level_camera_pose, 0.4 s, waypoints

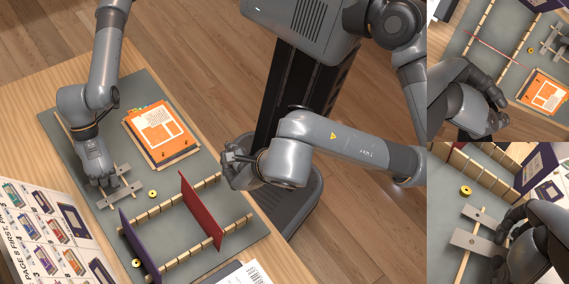R -197 1062 593, 0 100 0, 41 0 -91, 5, tips 17 30 108, 25 60 109, 6 44 68, -13 42 61. L 86 834 537, -30 36 88, 5 -92 39, 5, tips 17 -36 124, 24 -58 124, 6 -58 124, -14 -58 121. Camera 1091, 5 83 56, 100 -6 0
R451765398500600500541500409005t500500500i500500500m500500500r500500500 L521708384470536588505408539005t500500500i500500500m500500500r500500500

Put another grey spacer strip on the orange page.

R451764398500600500541500409000t501504498i500497499r500499501 Lt501499500i500501500
